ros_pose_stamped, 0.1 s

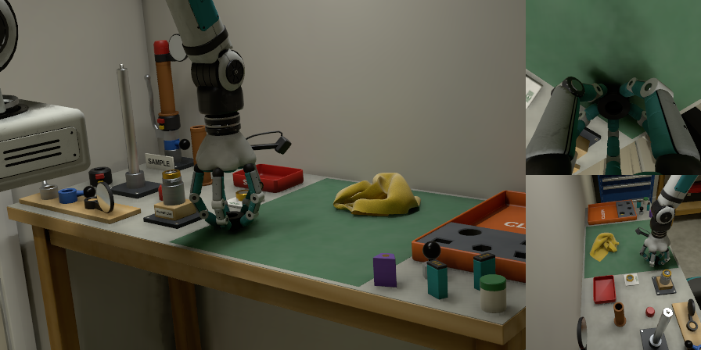R 515 81 23, 0 1 -100, -100 4 0, 41, tips 0 -28 146, 27 -9 146, 18 24 146, -17 23 146, -27 -8 146. Base. Camera -351 -1066 469, 61 75 -25, 76 -65 -8
pose: {position: {x: 0.5145, y: 0.0806, z: 0.0226}, orientation: {x: -0.694, y: 0.720, z: 0.003, w: 0.002}}
gripper: {position: 0.0413}
thumb: {thumb_x: 0.0000, thumb_y: -0.0279, thumb_z: 0.1457}
index: {index_x: 0.0267, index_y: -0.0088, index_z: 0.1458}
middle: {middle_x: 0.0175, middle_y: 0.0238, middle_z: 0.1460}
ring: {ring_x: -0.0169, ring_y: 0.0230, ring_z: 0.1456}
little: {little_x: -0.0270, little_y: -0.0083, little_z: 0.1457}
base: {forward: 0.0000, left: 0.0000, turn_left: 0.000}

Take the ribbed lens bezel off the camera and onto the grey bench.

pose: {position: {x: 0.5146, y: 0.0797, z: 0.0178}, orientation: {x: -0.694, y: 0.720, z: 0.001, w: 0.003}}
gripper: {position: 0.0423}
thumb: {thumb_x: 0.0000, thumb_y: -0.0285, thumb_z: 0.1455}
index: {index_x: 0.0268, index_y: -0.0092, index_z: 0.1457}
middle: {middle_x: 0.0171, middle_y: 0.0242, middle_z: 0.1458}
ring: {ring_x: -0.0165, ring_y: 0.0236, ring_z: 0.1455}
little: {little_x: -0.0275, little_y: -0.0083, little_z: 0.1455}
